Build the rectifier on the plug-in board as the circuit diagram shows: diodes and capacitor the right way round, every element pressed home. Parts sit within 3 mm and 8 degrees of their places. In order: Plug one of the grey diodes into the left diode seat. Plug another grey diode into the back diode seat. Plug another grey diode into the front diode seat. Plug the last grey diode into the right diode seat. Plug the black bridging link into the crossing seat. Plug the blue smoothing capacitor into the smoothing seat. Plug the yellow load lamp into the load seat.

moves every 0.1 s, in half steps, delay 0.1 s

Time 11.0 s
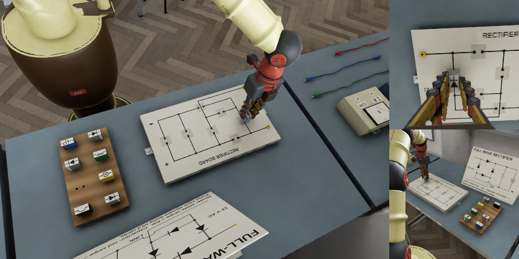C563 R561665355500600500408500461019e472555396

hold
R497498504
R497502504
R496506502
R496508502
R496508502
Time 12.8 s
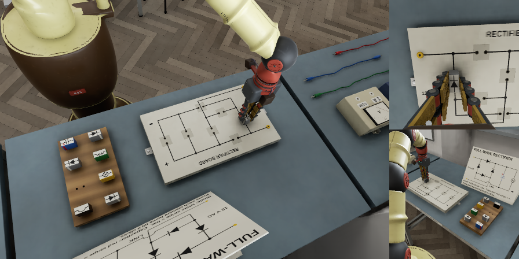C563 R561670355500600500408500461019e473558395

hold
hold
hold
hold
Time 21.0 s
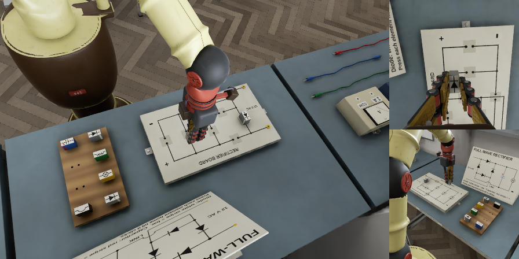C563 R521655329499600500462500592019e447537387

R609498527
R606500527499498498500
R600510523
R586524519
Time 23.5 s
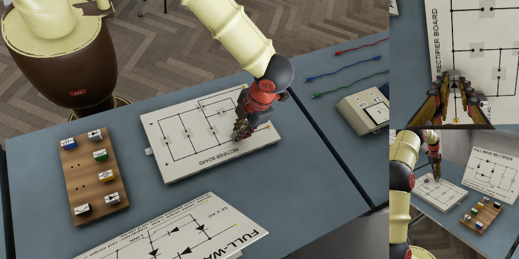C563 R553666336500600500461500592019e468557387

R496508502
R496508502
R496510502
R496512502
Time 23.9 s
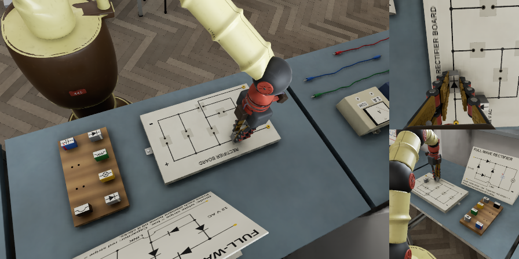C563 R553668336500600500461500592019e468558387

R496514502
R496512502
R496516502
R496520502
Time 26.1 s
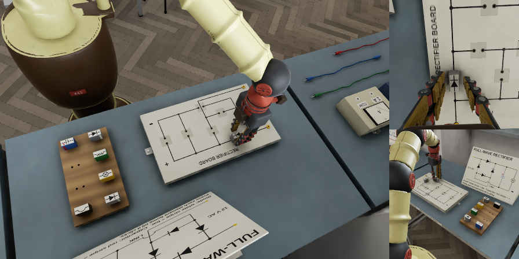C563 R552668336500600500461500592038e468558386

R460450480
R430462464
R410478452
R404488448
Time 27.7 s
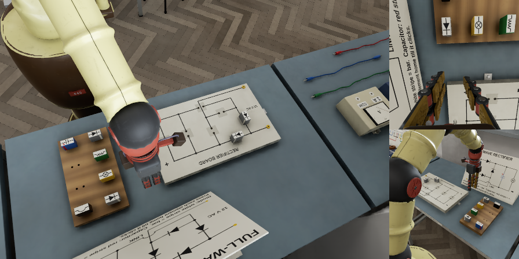C563 R480659296501600500461500592038e429537372

R408498453
R417502457
R435506466
R452512477
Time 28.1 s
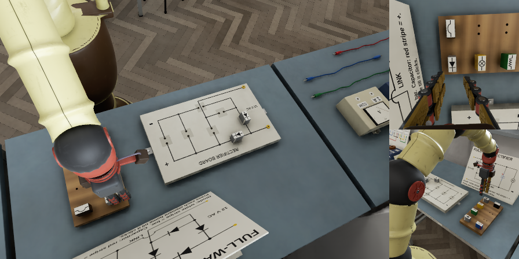C563 R464660287501600500461500592038e422537368

R474512489
R487508496
R496502500500502500500
hold
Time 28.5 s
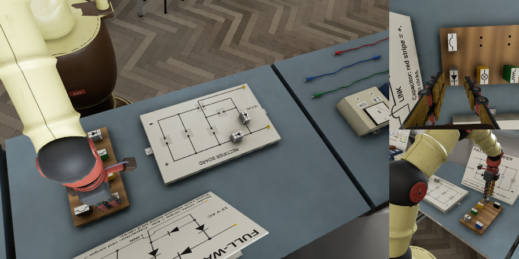C563 R460663284500600500461500592038e420538366

hold
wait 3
R501498502
hold
hold
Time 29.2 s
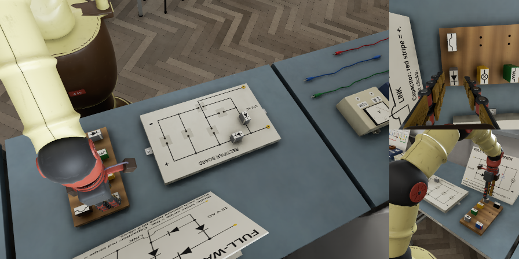C563 R460663284500600500462500592038e420538366

hold
R496508502
R496522502
R496534502500498500500
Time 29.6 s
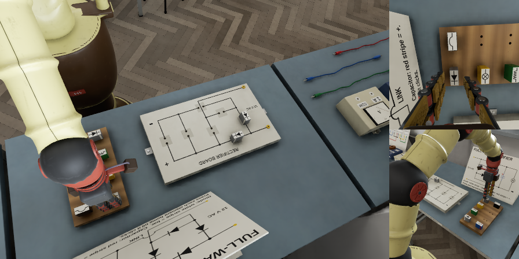C563 R460664285500600500462500592038e420539365

R498534501498498501462
R499526503
R497512504
R496502502
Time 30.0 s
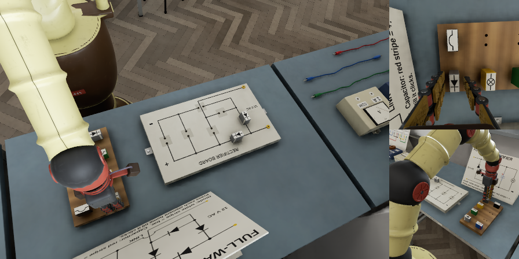C563 R460671285500600500461500592036e422542363

hold
hold
hold
hold
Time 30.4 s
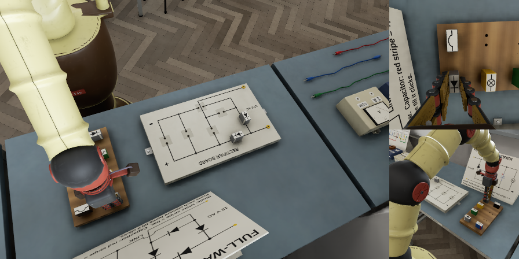C563 R460672285500600500461500592019e422542363

hold
R496490502
R496480502
R498460501
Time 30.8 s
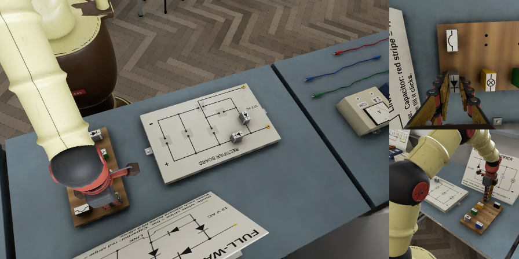C563 R460670285500600500461500592019e422542364

R500444504502498499500
R513430516502484499500
R529430530500466500500
R546448546500448500500
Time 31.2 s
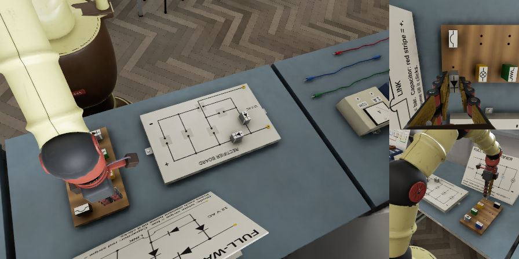C563 R463658287500600499450501587019e421535369

R557472558500436500500
R558490560503432501500
R557494558502432499500
R557498558502432499500
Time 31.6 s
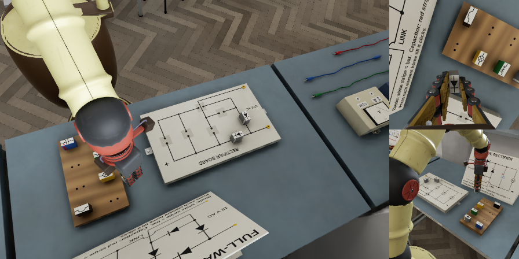C563 R474654298499600500419500559019e424533375

R557496558502432499500
R558496560502432499500
R558496560501432497500
R557496558501432497500
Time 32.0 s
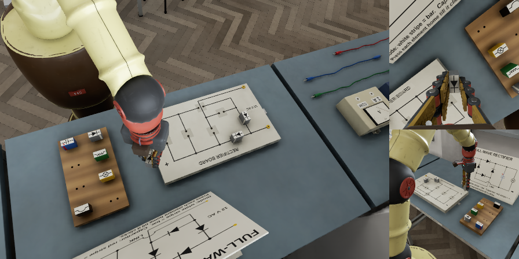C563 R487655310499600500401499513019e430532380

R557496558500434500500
R557496558500434500500
R557496558502432499500
R557496558502432499500
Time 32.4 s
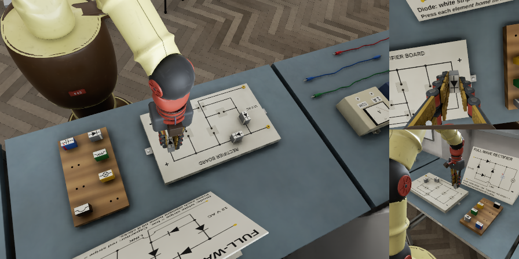C563 R501654324499600500409499459019e436531387

R557496558502434499500
R557496558501434497500
R557496558501432497500
R557496558502432499500
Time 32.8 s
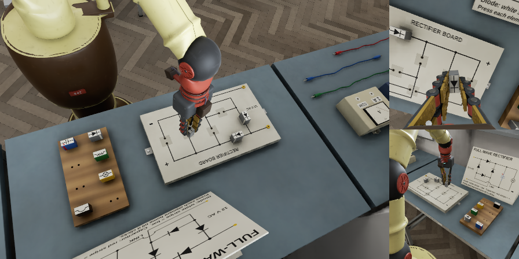C563 R514655336500600500439500421019e442532392

R559496558502434499500
R559496558501434497500
R557498558501432497500
R558498560499432498500
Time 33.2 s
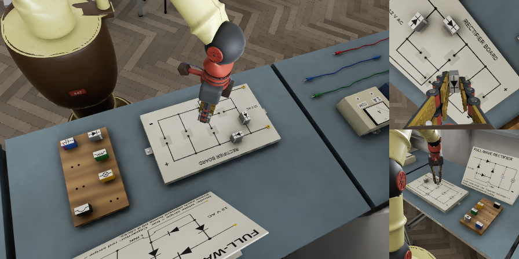C563 R527655347500600500483500401019e449534397

R558502560500432500500
R554514558502436499500
R547526548502444499500
R533534533501460497500
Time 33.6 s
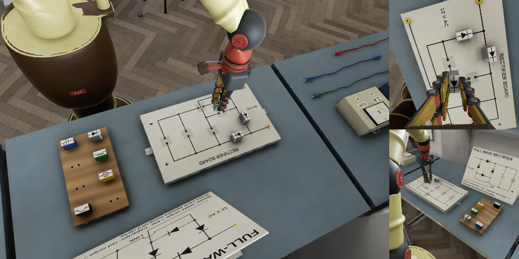C563 R539658359499600500529500404019e456538400

R516534519501478497500
R503526510501490497500
R499512503
hold
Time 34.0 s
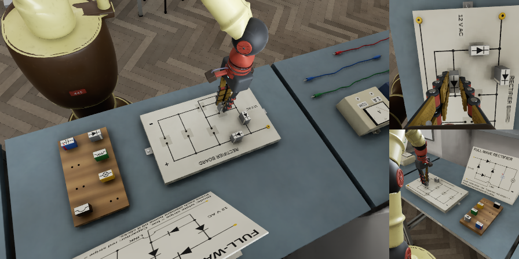C563 R542664361500600500539500408019e459541401

R496498502
hold
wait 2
R496500500
R496502500497500499500
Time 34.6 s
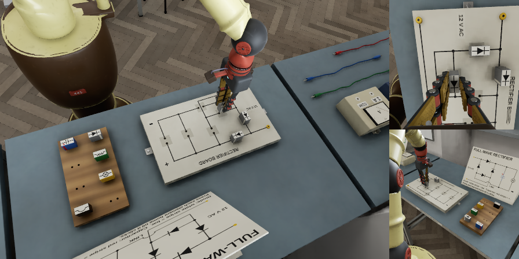C563 R542665361500600500539500408019e459541401

R496506500
R496506502
R496508502
R498508501
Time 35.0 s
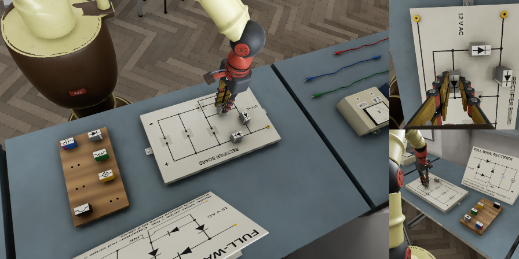C563 R542667361501600499539499408019e460542401

R496510502
R498510501
R496512502
R498512501
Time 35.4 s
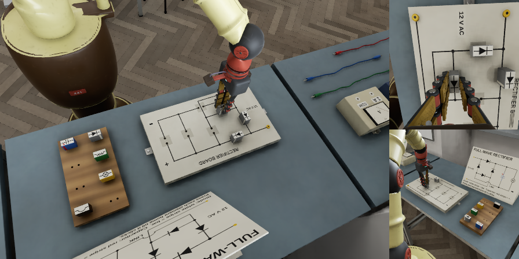C563 R542669361500600499539499408019e460543400

R496514502
R496518500
R496518500
R497514499
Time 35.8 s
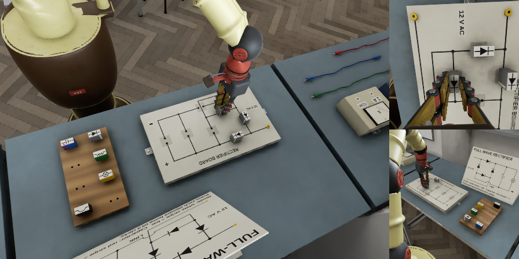C563 R542670361501600499539499408019e461544400

Re513506495
hold
hold
hold
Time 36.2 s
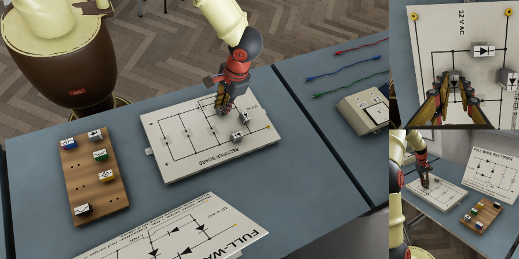C563 R542670361501600500539499408019e462544400

R496506502500500500519
R496500502
hold
R496498502
hold
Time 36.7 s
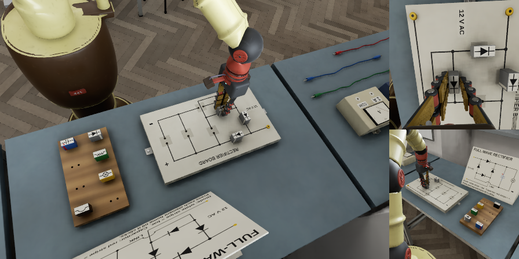C563 R542671361500600500539500408029e461544400

hold
hold
R498496501
hold
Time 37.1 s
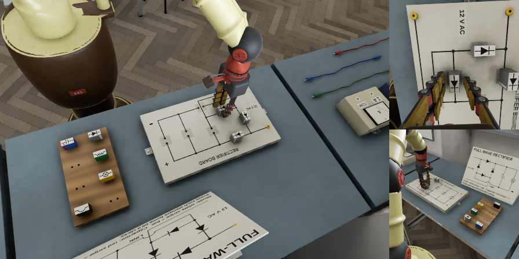C563 R542670361501600500539499408038e461543400

hold
hold
R496488502
R496478502
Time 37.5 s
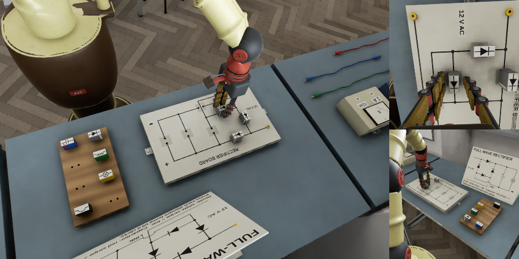C563 R542670361501600500539499408038e461543400

R496460500
R486448498
R456450489
R423464481
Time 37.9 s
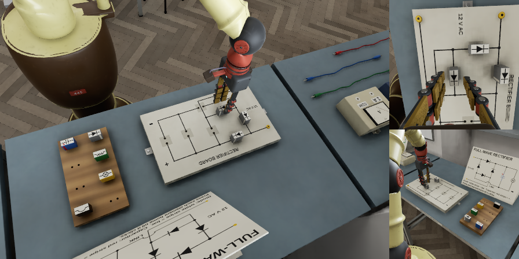C563 R540663361501600499539499408038e458540401

R401480474
R393490472
R391496473
R393496472
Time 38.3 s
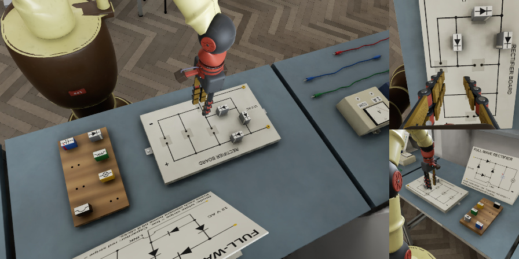C563 R520659355501600500539499408038e446531401

R393496472
R393496472
R393496472
R391498471
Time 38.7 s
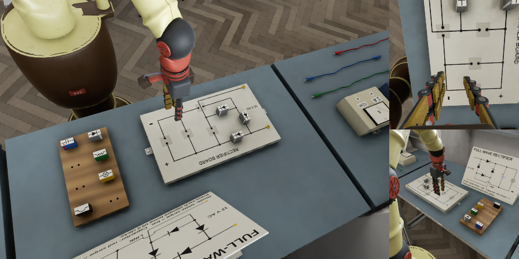C563 R495659349501600500539499408038e431523400

R391496471
R391496473
R393496472
R393498472
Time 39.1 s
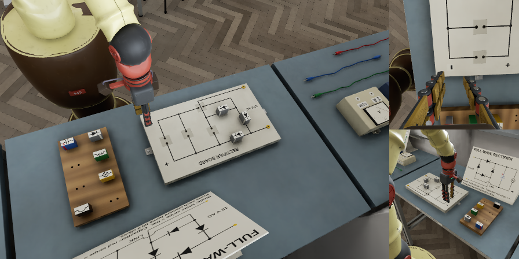C563 R476659343502600500539499408038e422520400

R392498470
R395496471499502503500
R400498472
R409502475
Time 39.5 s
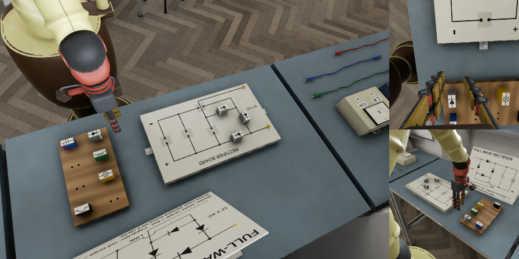C563 R451659336501600500538499408038e410517400

R426508479
R448512486
R471512492
R487508497501500502500
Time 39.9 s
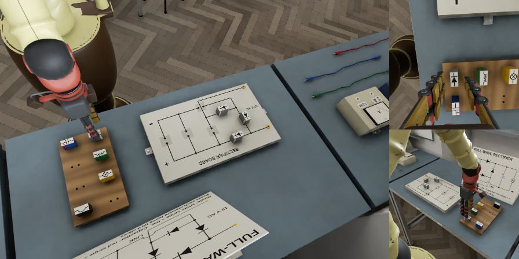C563 R440662333501600500538499408038e406517398

R496502500
hold
hold
R496508502
R496522500
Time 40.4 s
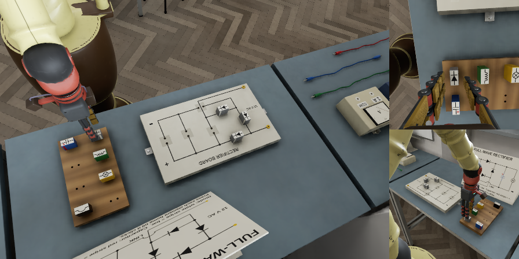C563 R440663333500600500538500408038e406518397

R496532500500498500500
R497532499500498500462
R498524501
R497514504
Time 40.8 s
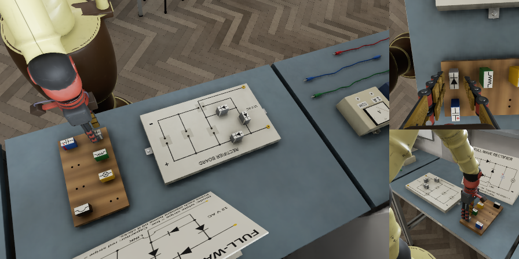C563 R439669333500600501539501408038e408520393

R497504504
hold
hold
hold
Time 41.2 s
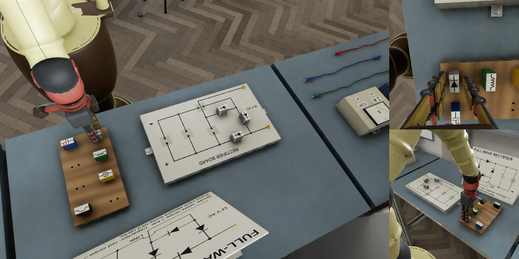C563 R439671333500600500539500408025e409521392

hold
hold
R496490502
R496478502
